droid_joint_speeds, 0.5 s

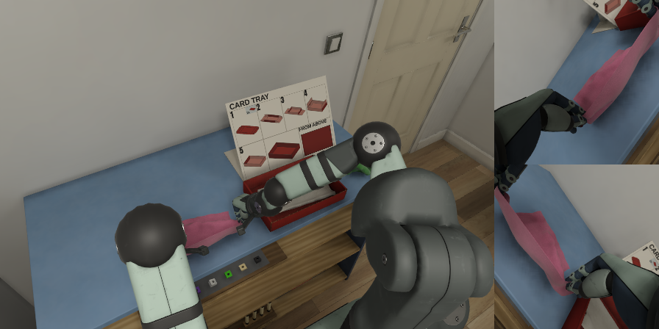R joints 128 12 45 112 42 15 -4, 519 -61 110, 1 0 -100, 99 14 1, 0, tips 12 36 104, 19 41 105, 2 42 105, -11 38 102. L joints 142 -4 5 119 -1 15 -1, 516 152 98, 1 0 -100, -99 12 -1, 0, tips 13 -39 104, 21 -43 106, 3 -41 106, -11 -38 102. Torso joints 768. Base. Camera 8 190 911, 63 -33 -71, -46 -89 0

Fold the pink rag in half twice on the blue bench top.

[-0.08, -0.05, -0.01, -0.33, -0.02, -0.41, -0.17, 1.00, 0.000, 0.000, 0.000, 0.000, 0.000, 0.000, 0.000, 0.000, 0.000, 0.000, 0.000, 0.000, -0.11, 0.00, -0.01, -0.32, 0.00, -0.48, -0.01, 1.00, 0.000, 0.000, 0.000, 0.000, 0.000, 0.000, 0.000, 0.000, 0.000, 0.000, 0.000, 0.000, 0.000, 0.000, 0.000, 0.000]
